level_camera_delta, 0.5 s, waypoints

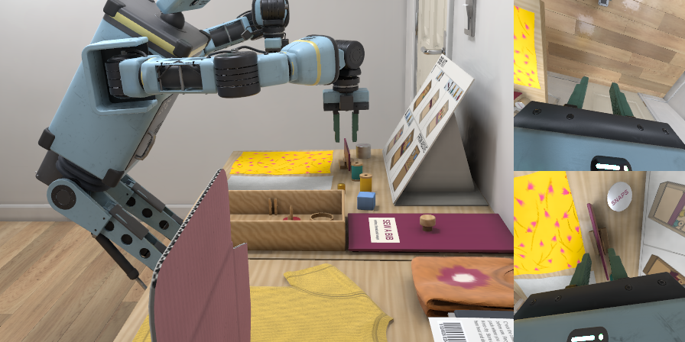R 207 389 1524, 0 100 0, 100 0 -7, 32. L 43 284 1906, 0 100 0, 10 0 100, 40. Base. Camera 467, -1 29 96, 100 5 0

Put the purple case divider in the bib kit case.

R501534501 L500500500500500500500 B500500500
